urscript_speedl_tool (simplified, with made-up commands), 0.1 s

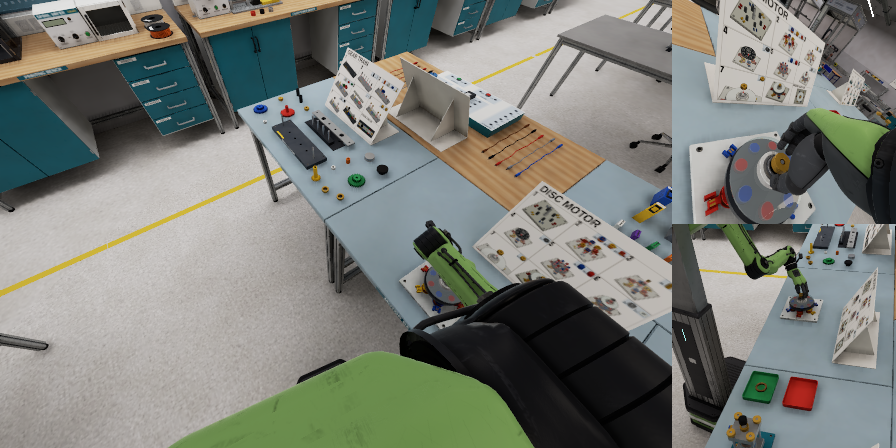R 353 736 301, 7 100 0, 97 -7 -24, 39, tips 14 19 124, 24 73 126, 6 72 126, -10 42 59. Base. Head -22 56. Camera 840, 0 83 56, 100 0 0

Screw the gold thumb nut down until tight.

speedl(in_tool([0.000, 0.000, 0.000, 0.00, 0.00, 0.00]), a=5)
rq_move(147)
set_thumb([0.000, 0.000, 0.000])
set_index([0.000, 0.000, 0.000])
set_middle([0.000, 0.000, 0.000])
set_ring([0.000, -0.005, 0.015])
set_base([0.000, 0.000, 0.00])
set_head([0.00, 0.00])
